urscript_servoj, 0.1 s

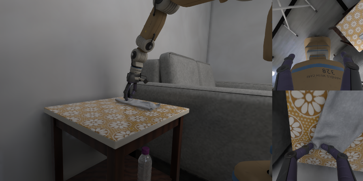R joints -53 124 -21 73 3 17 68, 351 -704 516, 20 -17 -97, 58 82 -3, 20, tips 0 -20 146, 0 17 146. L joints 170 -11 -104 82 -67 71 -81, 284 -9 919, 0 0 -100, 0 -100 0, 126, tips 0 75 146, 0 -74 147. Torso joints 206. Camera 386 98 650, -9 -99 -11, -100 9 3
servoj([-0.9232, 2.1601, -0.3595, 1.2711, 0.0562, 0.2949, 1.1791]) # right
rq_move(215) # right
set_thumb([0.000, -0.020, 0.146]) # right
set_index([0.000, 0.017, 0.146]) # right
servoj([2.9700, -0.1926, -1.8147, 1.4249, -1.1742, 1.2413, -1.4060]) # left
rq_move(0) # left
set_thumb([0.000, 0.075, 0.146]) # left
set_index([0.000, -0.074, 0.147]) # left
set_torso([0.206])

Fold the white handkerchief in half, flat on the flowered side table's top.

servoj([-0.9198, 2.1579, -0.3611, 1.2700, 0.0557, 0.3015, 1.1779]) # right
rq_move(211) # right
servoj([2.9709, -0.1931, -1.8154, 1.4240, -1.1742, 1.2426, -1.4068]) # left
